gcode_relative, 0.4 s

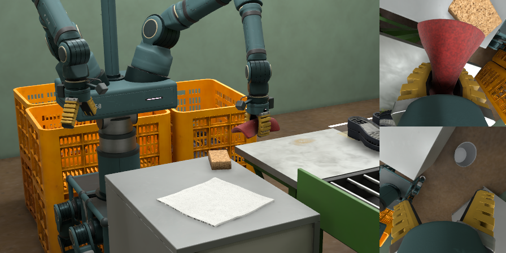R 544 -278 221, 0 0 -100, 71 -71 0, 87. L 543 303 104, -1 0 -100, -98 -18 1, 29. Camera 2213 -723 722, -87 41 -29, 43 90 -2

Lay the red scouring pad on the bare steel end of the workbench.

T2 G91 G1 X12.2 Y104.3 Z-22.2 A0.0 B0.0 C0.0 S27.1
